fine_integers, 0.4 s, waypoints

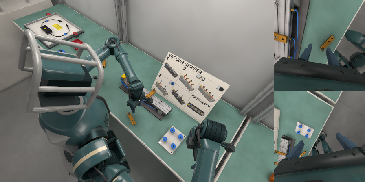R 386 -351 276, 0 0 -100, -55 -83 0, 110. L 336 32 101, 0 1 -100, -92 -40 -1, 48. Base. Camera 97 -398 923, 30 53 -80, 87 -49 0
38629,-35062,27557,-30071,9055,-59,11000,33591,3244,10058,-26215,17173,2,4819,0,0,0

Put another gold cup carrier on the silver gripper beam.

38634,-35014,27627,-30078,9066,-60,11000,29661,1627,6342,-21995,22321,73,4819,-2,-4,-1
